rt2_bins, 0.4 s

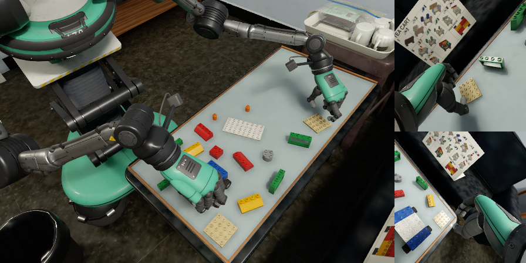R 614 7 183, 0 0 -100, 91 42 0, 25, tips 15 27 124, 24 67 125, 6 67 125, -10 40 66, -21 39 59. L 605 508 58, 0 0 -100, -98 22 0, 34, tips 15 -13 110, 15 -81 111, 6 -44 74, -10 -40 66, -22 -39 60. Camera 837 -145 699, -54 38 -76, 65 76 -8

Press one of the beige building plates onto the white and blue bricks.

0 128 128 128 128 128 128 177 128 128 128 128 128 128 128 128 128 128 128 128 128 128 128 128 129 99 128 127 128 164 128 128 128 128 128 128 128 128 128 128 128 128 128 128 128
